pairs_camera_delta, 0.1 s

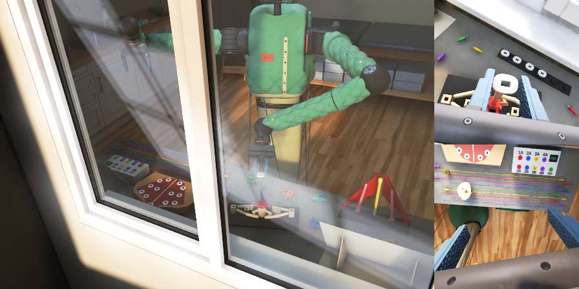R -383 -365 1970, 7 84 53, -97 -5 22, 110. L 189 122 1768, -9 96 -27, -98 -4 20, 34. Base. Camera 2097, -7 -85 -53

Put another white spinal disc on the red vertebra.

R: position x=+1 y=-1 z=+0 rotation rx=-0.1 ry=+0.0 rz=+0.1 | L: position x=+4 y=+3 z=+6 rotation rx=-0.2 ry=-0.2 rz=-0.3 grip=-34 | base forward=+0 left=+0 turn_left=+0.0
